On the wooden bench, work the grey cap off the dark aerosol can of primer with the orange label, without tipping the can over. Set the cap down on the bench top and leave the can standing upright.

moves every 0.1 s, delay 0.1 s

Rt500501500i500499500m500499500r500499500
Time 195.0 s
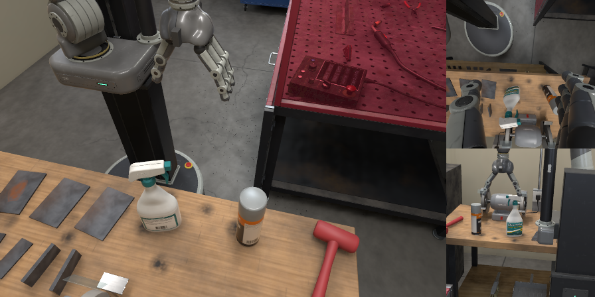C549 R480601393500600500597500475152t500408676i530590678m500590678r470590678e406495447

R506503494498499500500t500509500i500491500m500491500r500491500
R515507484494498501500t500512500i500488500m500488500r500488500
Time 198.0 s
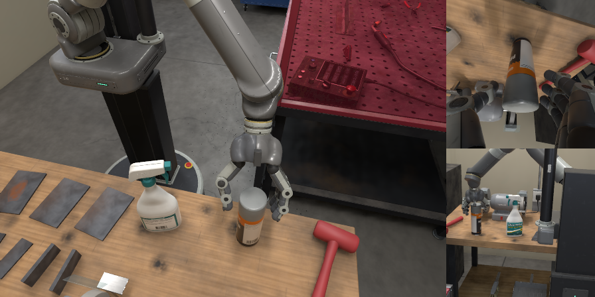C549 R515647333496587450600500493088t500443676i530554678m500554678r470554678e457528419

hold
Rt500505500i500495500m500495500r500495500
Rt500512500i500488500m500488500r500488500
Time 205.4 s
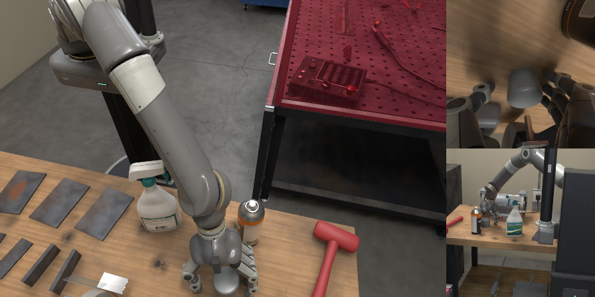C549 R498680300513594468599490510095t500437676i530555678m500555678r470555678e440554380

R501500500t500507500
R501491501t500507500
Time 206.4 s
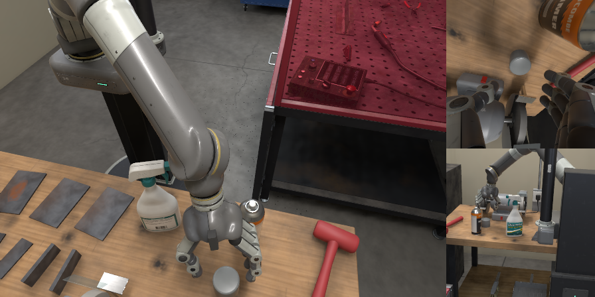C549 R498651302514594468599489511088t500444676i530555678m500555678r470555678e433535387

R493454520
R490458524
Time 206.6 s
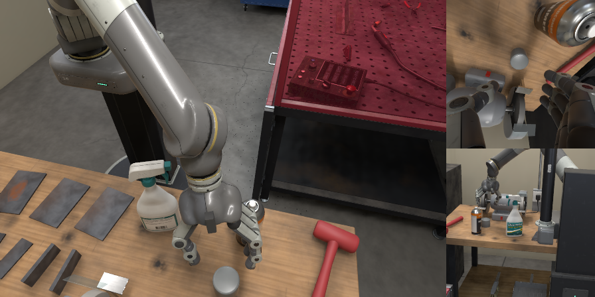C549 R497638306514594468599489511088t500444676i530555678m500555678r470555678e428525394

R488462526
R488470525
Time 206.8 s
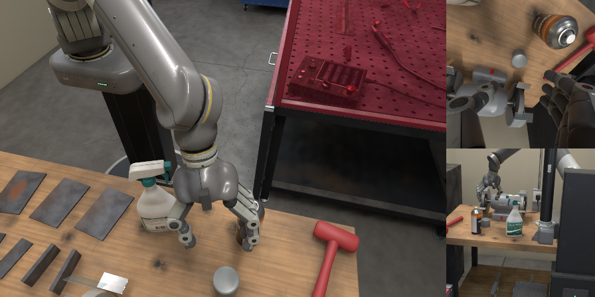C549 R494629311514594468599489511088t500444676i530555678m500555678r470555678e424518400

R490478520
R495488511
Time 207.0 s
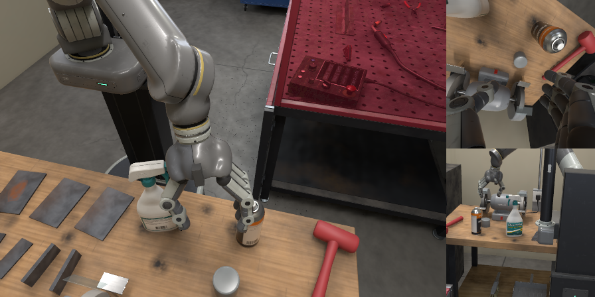C549 R492624316514594468599489511088t500444676i530555678m500555678r470555678e423515403

hold
R500501500
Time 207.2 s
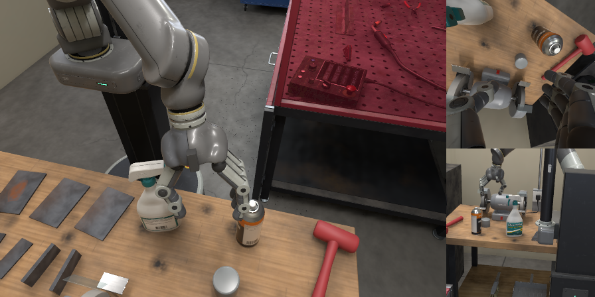C549 R491621319514594468599489511088t500444676i530555678m500555678r470555678e421513406

hold
hold
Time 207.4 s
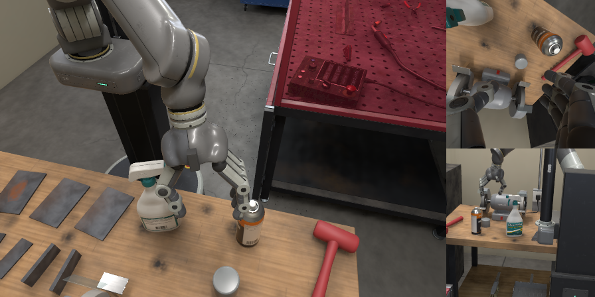C549 R491621318514594469599489510088t500444676i530555678m500555678r470555678e421513406

hold
hold
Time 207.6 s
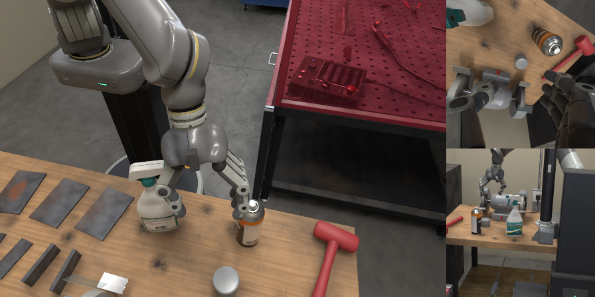C549 R491621319513594469599489510088t500444676i530555678m500555678r470555678e421513406

hold
hold
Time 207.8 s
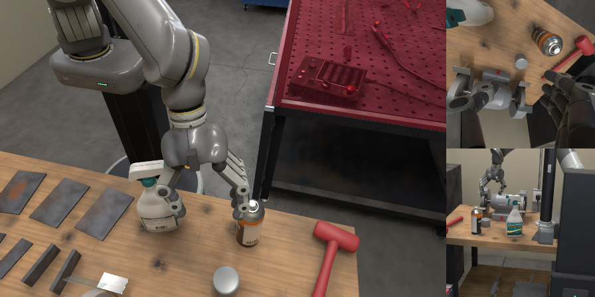C549 R491621319513594469599489510088t500444676i530555678m500555678r470555678e421513406

hold
hold
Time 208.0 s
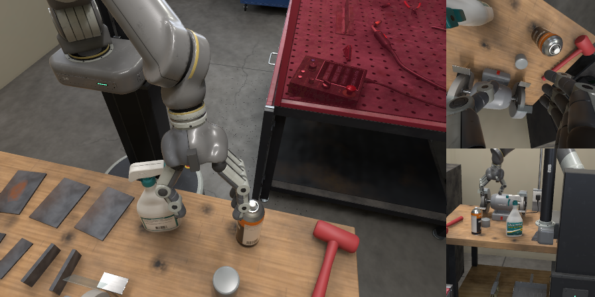C549 R491621319513594469599489510088t500444676i530555678m500555678r470555678e421513406

hold
hold
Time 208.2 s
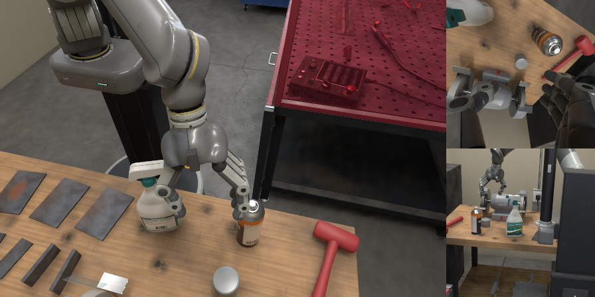C549 R491621319513594469599489510088t500444676i530555678m500555678r470555678e421513406

done
